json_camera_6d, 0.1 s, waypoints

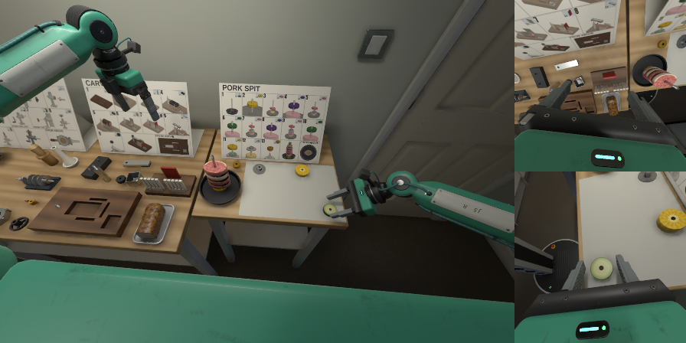R 260 119 651, -71 40 58, 7 -79 61, 60. L -358 -183 576, 0 62 78, 91 32 -25, 110. Base. Head 5 52. Camera 622, 0 -62 -79
{"right": {"position": [0.260, 0.119, 0.651], "rotation": [-0.701, -0.474, -0.533, 0.066, -0.787, 0.614], "gripper": 0.060}, "left": {"position": [-0.358, -0.183, 0.576], "rotation": [0.405, -0.716, 0.568, 0.914, 0.317, -0.251], "gripper": 0.110}, "base": [0.000, 0.000, 0.000], "head": [0.079, 0.901]}

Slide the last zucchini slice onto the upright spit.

{"right": {"position": [0.259, 0.128, 0.662], "rotation": [-0.701, -0.479, -0.528, 0.076, -0.787, 0.613], "gripper": 0.060}, "left": {"position": [-0.358, -0.183, 0.575], "rotation": [0.399, -0.718, 0.569, 0.917, 0.313, -0.248], "gripper": 0.110}, "base": [0.000, 0.000, 0.000], "head": [0.079, 0.901]}
